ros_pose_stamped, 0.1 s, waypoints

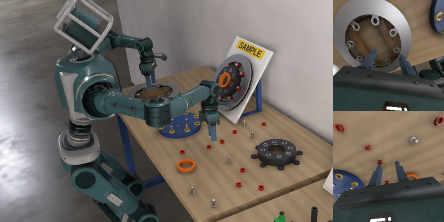R 445 -335 82, 0 0 -100, -18 -98 0, 36. L 350 213 127, 1 0 -100, -55 -84 0, 62. Base. Camera -75 -1711 968, 22 86 -45, 94 -30 -13
right_pose: {position: {x: 0.4448, y: -0.3346, z: 0.0824}, orientation: {x: -0.996, y: 0.088, z: 0.001, w: 0.000}}
right_gripper: {position: 0.0358}
left_pose: {position: {x: 0.3503, y: 0.2134, z: 0.1267}, orientation: {x: -0.958, y: 0.285, z: -0.004, w: 0.001}}
left_gripper: {position: 0.0623}
base: {forward: 0.0000, left: 0.0000, turn_left: 0.000}

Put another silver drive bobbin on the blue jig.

right_pose: {position: {x: 0.4645, y: -0.4072, z: 0.0731}, orientation: {x: -0.996, y: 0.090, z: -0.001, w: 0.000}}
left_pose: {position: {x: 0.3504, y: 0.2139, z: 0.1266}, orientation: {x: -0.958, y: 0.285, z: -0.003, w: 0.001}}
base: {forward: 0.0001, left: -0.0001, turn_left: 0.000}
